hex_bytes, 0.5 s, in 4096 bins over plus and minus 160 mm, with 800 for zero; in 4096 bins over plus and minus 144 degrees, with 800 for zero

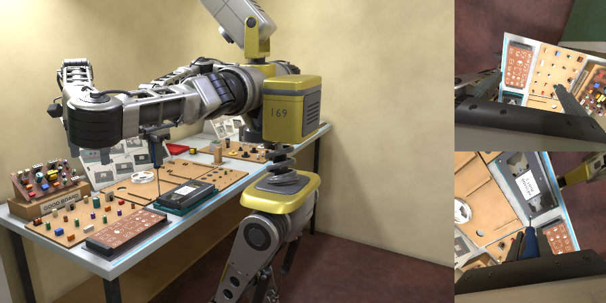R -230 340 1016, 0 100 1, 67 1 -74, 25. L -356 261 827, 0 100 0, -84 0 54, 110. Base. Camera 1304, -1 30 95, 100 2 0

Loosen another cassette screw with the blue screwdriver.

7F780077B7FD80395EFF6800800800800800800000800800800
